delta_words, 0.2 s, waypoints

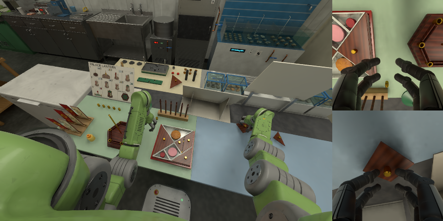R 609 772 461, 25 91 34, -80 -1 61, 29, tips 18 -23 146, 18 23 147, -18 23 146, -18 -23 147. L -118 658 374, 0 100 -1, -96 0 27, 30, tips 19 23 147, 18 -23 147, -18 -23 146, -18 23 146. Base. Camera 1657, 0 79 61, 100 0 0

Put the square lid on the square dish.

R right 0 close 5t500504500i500495500m500496500r500505500 Li500500500m500500500r500500500
